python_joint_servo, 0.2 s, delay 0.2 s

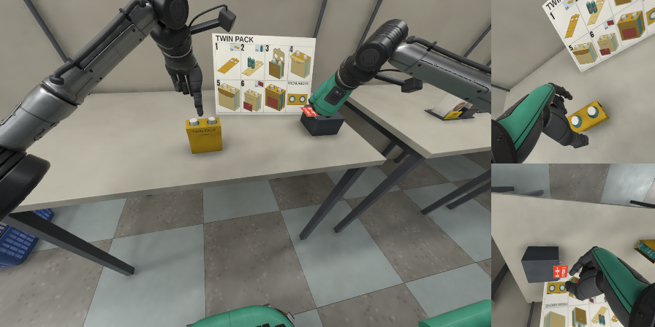R joints 110 69 -83 106 71 -76 -105, 622 -366 158, 84 -42 -35, -16 42 -89, 4, tips 15 33 124, 16 61 125, 6 43 74, -10 40 66, -21 39 60. L joints 95 13 -55 75 48 -98 51, 640 13 158, -13 -8 -99, -99 -3 13, 57, tips 15 2 124, 15 -96 125, 6 -44 74, -10 -41 65, -22 -39 60. Torso joints 155. Base. Head -12 32. Camera 193 -18 374, 68 -17 -72, -19 -98 5
right.servo_j([1.914, 1.212, -1.450, 1.841, 1.231, -1.326, -1.831])
right.gripper.move(0.004)
right.move_thumb(0.015, 0.033, 0.124)
right.move_index(0.016, 0.061, 0.125)
right.move_middle(0.006, 0.043, 0.074)
right.move_ring(-0.010, 0.040, 0.066)
right.move_little(-0.021, 0.039, 0.060)
left.servo_j([1.660, 0.219, -0.956, 1.307, 0.844, -1.713, 0.887])
left.gripper.move(0.057)
left.move_thumb(0.015, 0.002, 0.124)
left.move_index(0.015, -0.096, 0.125)
left.move_middle(0.006, -0.044, 0.074)
left.move_ring(-0.010, -0.041, 0.065)
left.move_little(-0.022, -0.039, 0.060)
torso.move(0.155)
base.move(0.000, 0.000, 0.000)
head.move(-0.201, 0.559)

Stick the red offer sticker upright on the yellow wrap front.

right.servo_j([1.864, 1.216, -1.483, 1.779, 1.278, -1.266, -2.195])
right.gripper.move(0.005)
right.move_thumb(0.015, 0.032, 0.125)
right.move_index(0.015, 0.061, 0.126)
right.move_middle(0.006, 0.043, 0.073)
right.move_ring(-0.010, 0.041, 0.065)
right.move_little(-0.021, 0.039, 0.059)
left.servo_j([1.722, 0.182, -1.032, 1.240, 0.862, -1.722, 0.877])
left.move_index(0.015, -0.097, 0.125)
